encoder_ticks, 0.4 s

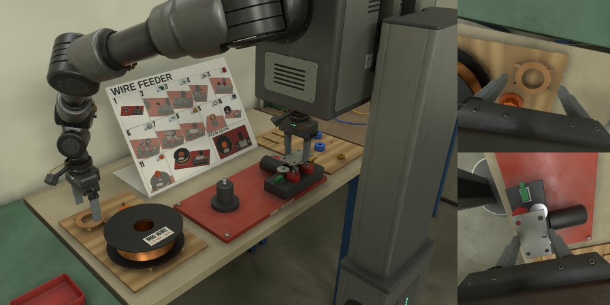R joints 69 25 -120 124 -66 -37 -85, 297 -193 120, 0 0 -100, 100 2 0, 57. L joints 72 26 -127 53 -44 11 -145, 573 373 57, 0 0 -100, 100 -3 0, 102. Torso joints 939. Base. Camera -414 755 731, 65 -61 -46, -69 -73 -1
2833,2336,684,3453,1292,1629,1076,57,2872,2348,598,2650,1552,2178,399,102,939,0,0,2048

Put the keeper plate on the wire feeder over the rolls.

2823,2336,684,3441,1300,1624,1063,47,2873,2348,598,2651,1552,2178,399,102,939,0,0,2048
